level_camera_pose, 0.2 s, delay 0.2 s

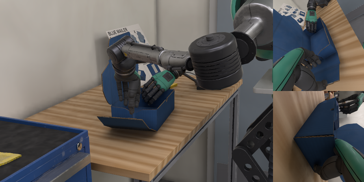R 38 457 1511, -65 75 12, -31 -12 -94, 6, tips 13 37 123, 21 57 124, 4 58 125, -13 59 122, -28 61 110. L -22 366 1161, -3 100 2, -14 2 -99, 45, tips 16 -17 124, 21 -77 125, 4 -77 125, -13 -77 122, -28 -80 109. Base. Camera 484, -1 26 96, 100 3 0
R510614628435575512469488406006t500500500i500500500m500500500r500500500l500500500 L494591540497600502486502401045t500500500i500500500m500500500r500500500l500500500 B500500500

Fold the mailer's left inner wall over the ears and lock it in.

R509618628433573513469489406000t503509497i500499500m500498499r500498499l501498499 L491598521501599513498513401045t500499500i499500500
